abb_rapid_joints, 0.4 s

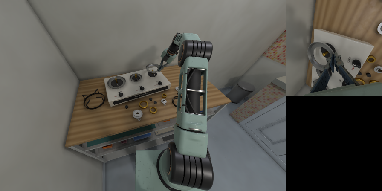R joints 11 52 1 55 20 64 22, 735 -41 1023, 24 28 -93, -60 -71 -37, 3. Torso joints 379. Camera -2 132 1513, 66 -2 -75, -3 -100 0
MoveAbsJ [11.1,51.7,0.9,55.0,20.2,63.6,22.0], vmax, fine, tool0;
g_MoveTo 2.5;
Set_torso [379.4];

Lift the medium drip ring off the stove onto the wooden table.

MoveAbsJ [16.4,52.1,0.5,53.7,21.1,65.3,20.0], vmax, fine, tool0;
g_MoveTo 0.4;
